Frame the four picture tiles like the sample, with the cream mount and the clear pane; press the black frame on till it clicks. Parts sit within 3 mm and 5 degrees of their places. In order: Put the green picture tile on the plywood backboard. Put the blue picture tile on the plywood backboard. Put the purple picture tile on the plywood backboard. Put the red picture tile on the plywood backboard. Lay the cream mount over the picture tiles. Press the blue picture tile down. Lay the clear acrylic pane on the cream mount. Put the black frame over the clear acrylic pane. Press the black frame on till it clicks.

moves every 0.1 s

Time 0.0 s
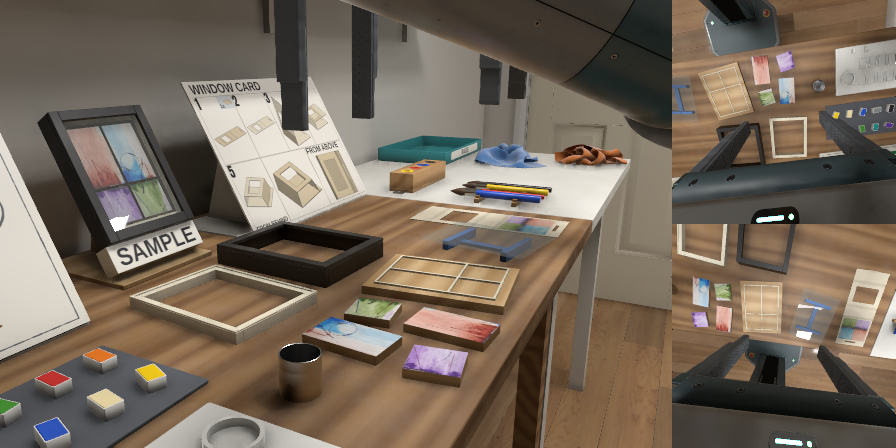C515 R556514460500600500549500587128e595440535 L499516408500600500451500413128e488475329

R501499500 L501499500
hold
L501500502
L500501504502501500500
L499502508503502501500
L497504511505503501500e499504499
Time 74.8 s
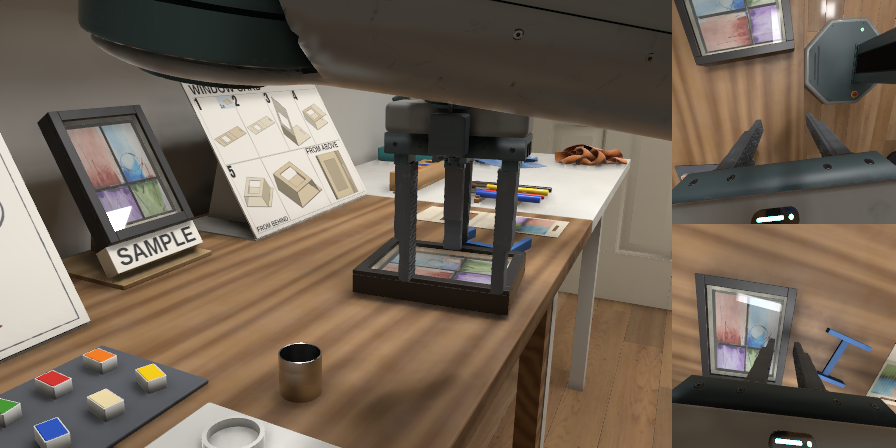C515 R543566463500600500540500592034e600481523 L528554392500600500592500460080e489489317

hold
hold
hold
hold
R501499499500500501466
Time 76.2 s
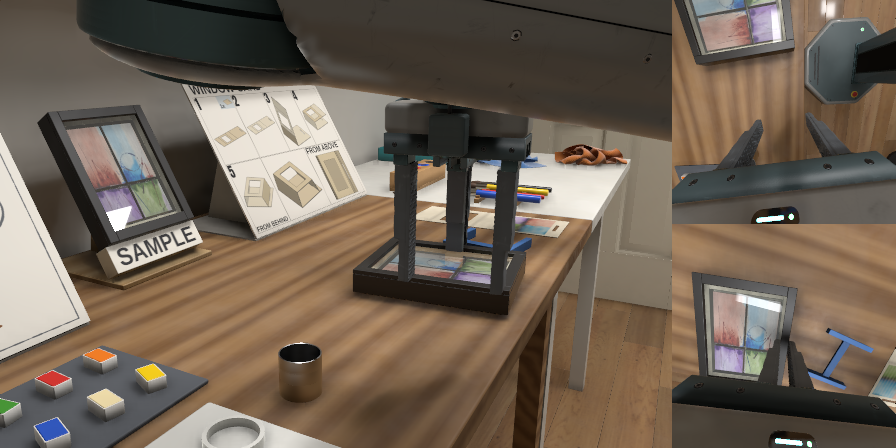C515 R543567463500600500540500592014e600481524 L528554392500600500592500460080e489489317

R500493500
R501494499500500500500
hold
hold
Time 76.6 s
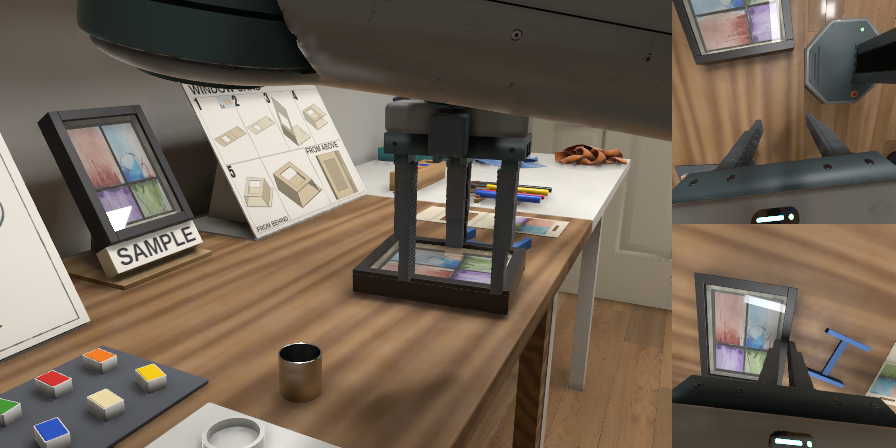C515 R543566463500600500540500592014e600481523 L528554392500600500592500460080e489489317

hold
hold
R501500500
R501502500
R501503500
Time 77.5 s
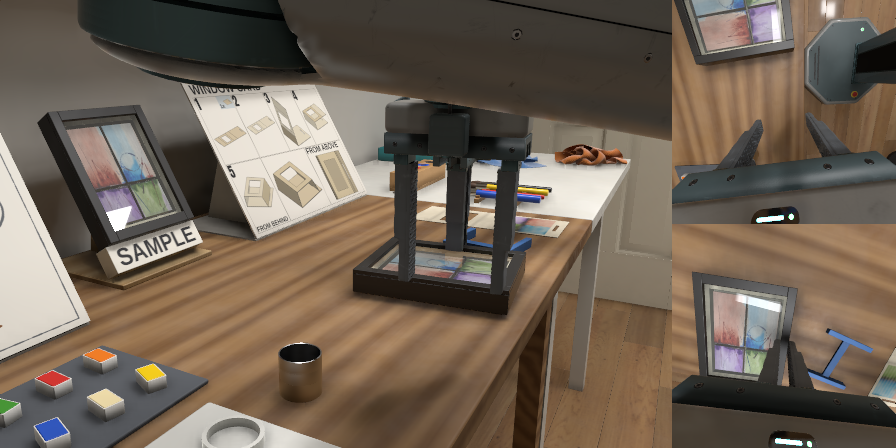C515 R543567463500600500540500592014e600482524 L528554392500600500592500460080e489489317

R501500499500500500520
hold
R501499500
hold
R501498500
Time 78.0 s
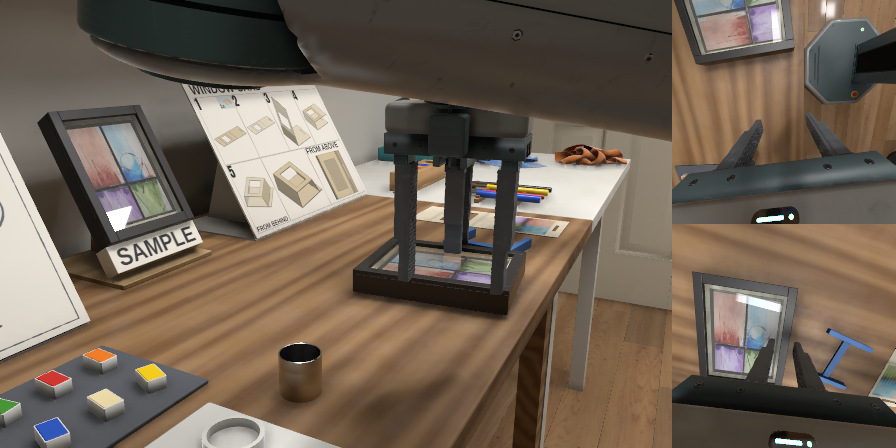C515 R543567463500600500540500592034e600482524 L528554392500600500592500460080e489489317

R501489501
R502477502e505487499
R505464510e515480502
R509457520
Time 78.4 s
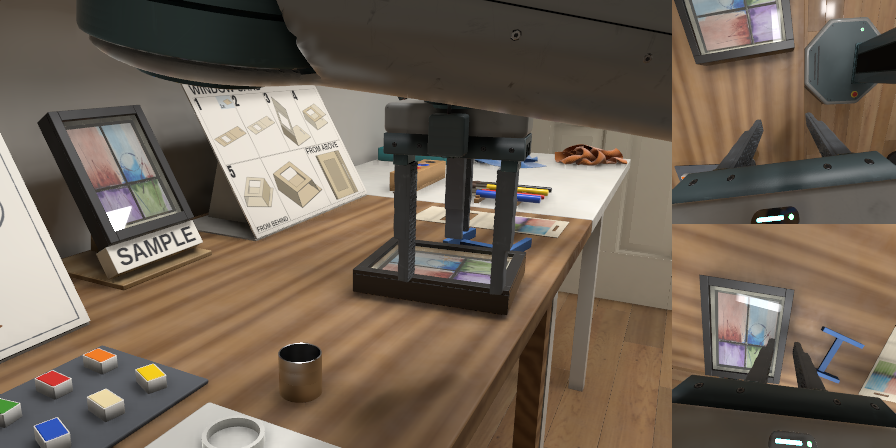C515 R544560465500600500540500592034e602479524 L528554392500600500592500460080e489489317

R514454529
R517454536
R516459535
R514465530
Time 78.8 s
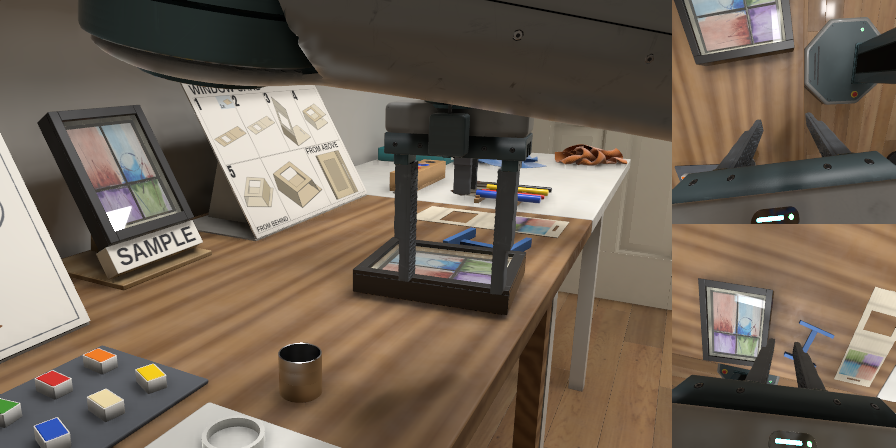C515 R548547475500600499540501592034e614473528 L528554392500600500592500460080e489489317

R510476520
hold
hold
R501498501
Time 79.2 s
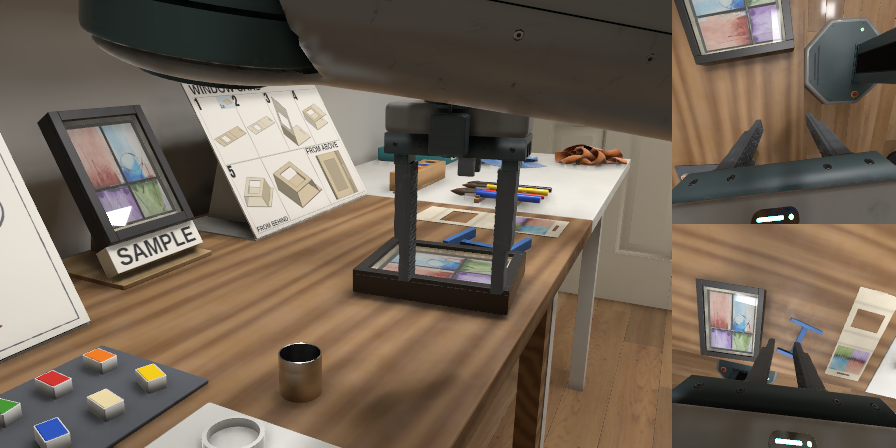C515 R550542479500600500540500592034e619472529 L528554392500600500592500460080e489489317

hold
hold
hold
hold
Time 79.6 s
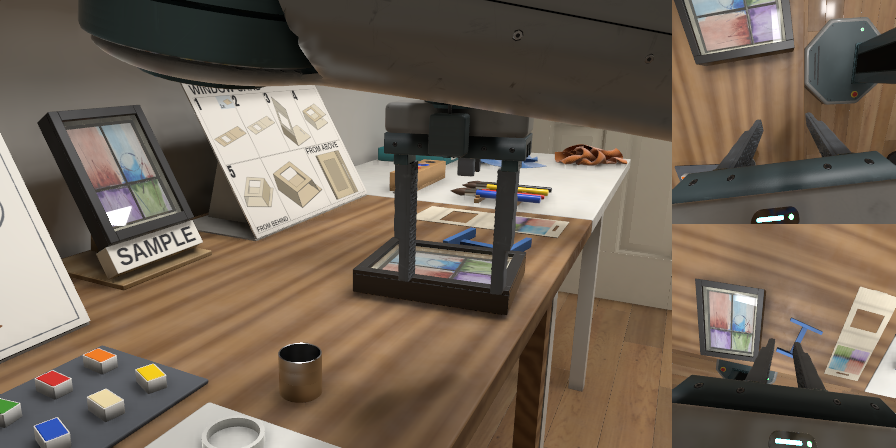C515 R550542480500600500540500592034e619472529 L528554392500600500592500460080e489489317

hold
hold
hold
hold
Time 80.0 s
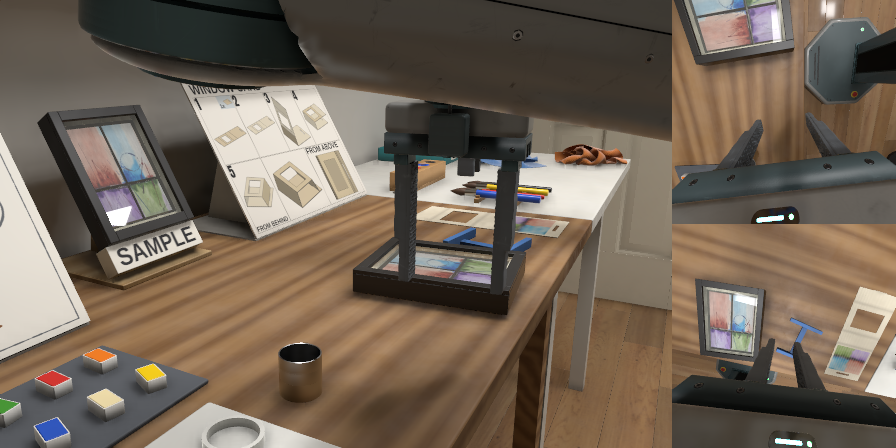C515 R550542480500600500540500592034e619472529 L528554392500600500592500460080e489489317

done
